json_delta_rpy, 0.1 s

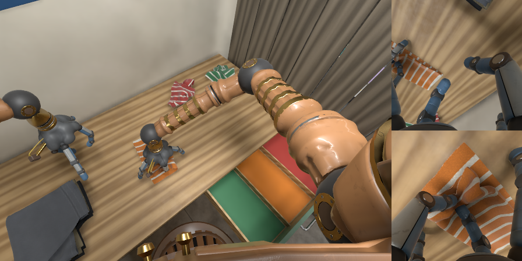R 514 46 840, 1 0 -100, 95 31 0, 1, tips 0 -12 177, 118 0 176, 1 8 175, -118 0 176. L 581 342 1040, 4 -8 -100, -21 97 -8, 44, tips 0 32 179, 146 0 157, 0 -31 179, -146 0 157. Base. Head -15 57. Camera 105 -15 1736, 52 -14 -84, -26 -97 0

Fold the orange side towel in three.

{"right": {"position": {"x": 2.2, "y": 0.8, "z": -0.4}, "grip": 0.10, "thumb": {"thumb_x": 0.0, "thumb_y": -3.8, "thumb_z": 1.4}, "index": {"index_x": 4.7, "index_y": 0.0, "index_z": -3.3}, "middle": {"middle_x": -0.1, "middle_y": 4.7, "middle_z": 1.5}, "ring": {"ring_x": -2.7, "ring_y": 0.0, "ring_z": -1.9}}, "left": {"grip": 0.23}}
